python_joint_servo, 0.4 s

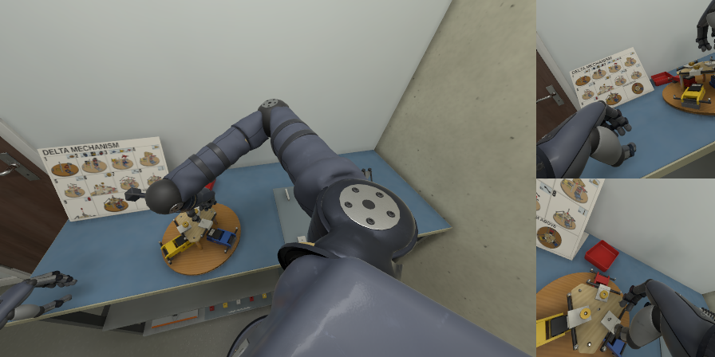R joints 89 42 -104 120 61 -103 141, 460 -209 165, -3 6 -100, 48 -88 -7, 30, tips 15 24 124, 23 69 125, 6 69 125, -10 40 66, -21 39 59. L joints 36 31 -32 74 91 -56 -38, 613 144 101, -1 -47 -88, -68 65 -34, 20, tips 15 -30 124, 21 -64 126, 4 -64 125, -12 -65 122, -27 -67 110. Torso joints 796. Base. Head -55 46. Camera 96 -66 659, 40 -58 -72, -82 -57 0
right.servo_j([1.551, 0.732, -1.820, 2.103, 1.060, -1.804, 2.462])
right.gripper.move(0.030)
right.move_thumb(0.015, 0.024, 0.124)
right.move_index(0.023, 0.069, 0.125)
right.move_middle(0.006, 0.069, 0.125)
right.move_ring(-0.010, 0.040, 0.066)
right.move_little(-0.021, 0.039, 0.059)
left.servo_j([0.628, 0.546, -0.550, 1.287, 1.580, -0.971, -0.665])
left.gripper.move(0.020)
left.move_thumb(0.015, -0.030, 0.124)
left.move_index(0.021, -0.064, 0.126)
left.move_middle(0.004, -0.064, 0.125)
left.move_ring(-0.012, -0.065, 0.122)
left.move_little(-0.027, -0.067, 0.110)
torso.move(0.796)
base.move(0.000, 0.000, 0.000)
head.move(-0.968, 0.798)

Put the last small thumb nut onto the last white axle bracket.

right.servo_j([1.546, 1.171, -1.878, 2.346, 0.914, -1.589, 2.116])
right.move_middle(0.006, 0.070, 0.125)
left.servo_j([0.628, 0.546, -0.551, 1.290, 1.578, -0.970, -0.663])
left.gripper.move(0.019)
left.move_little(-0.027, -0.068, 0.110)
